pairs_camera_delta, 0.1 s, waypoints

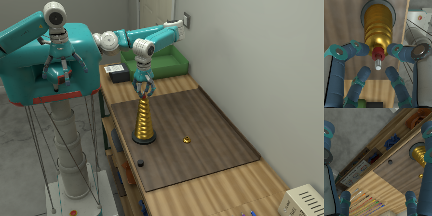R -351 -128 1072, -4 80 60, 94 -18 30, 126, tips 0 -73 123, 72 0 123, 0 72 123, -72 0 123. L -81 -69 1312, -3 80 59, -41 53 -74, 36, tips 0 25 123, 24 0 123, 0 -24 123, -24 0 123. Base. Camera 998, 3 -80 -60

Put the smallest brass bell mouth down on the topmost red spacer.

R: position x=+0 y=-1 z=-1 thumb thumb_x=+0 thumb_y=+0 thumb_z=+0 middle middle_x=+0 middle_y=+0 middle_z=+0 | L: position x=+31 y=-23 z=-17 rotation rx=+0.4 ry=+0.0 rz=-0.1 grip=+1 thumb thumb_x=+0 thumb_y=+0 thumb_z=+0 index index_x=+0 index_y=+0 index_z=+0 middle middle_x=+0 middle_y=+0 middle_z=+0 ring ring_x=+0 ring_y=+0 ring_z=+0 | base forward=+0 left=+0 turn_left=+0.0
